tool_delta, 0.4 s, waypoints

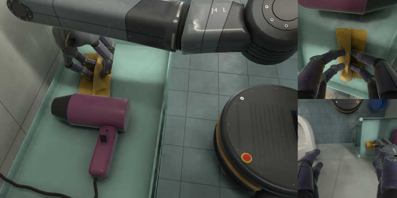R -86 256 729, 0 100 0, -15 0 -99, 151, tips 22 -87 176, 22 87 176, -22 87 176, -22 -87 176. L -144 529 494, 21 98 0, -98 21 2, 14, tips 22 18 174, 22 -15 173, -22 -15 173, -22 16 173. Camera 1356, -1 81 59, 100 1 0

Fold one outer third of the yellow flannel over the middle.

R500500500 L500497501500500500519t500508502i500490503m500490503r500511503
